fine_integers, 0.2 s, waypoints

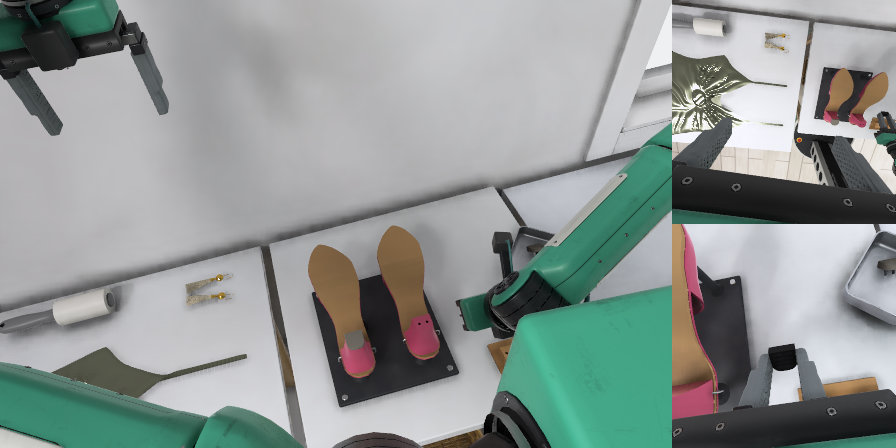R 438 25 879, 53 4 -85, 7 -100 0, 27. L 518 463 1319, 0 0 -100, 0 -100 0, 110. Camera 30 248 1612, 66 -2 -75, -16 -98 -12
43773,2546,87891,-29984,-1014,-8665,2670,51795,46250,131944,31396,17,-34,11000

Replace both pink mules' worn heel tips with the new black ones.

42723,6951,95240,-31204,-1047,-3022,1723,51764,46252,131955,31405,18,-16,11000
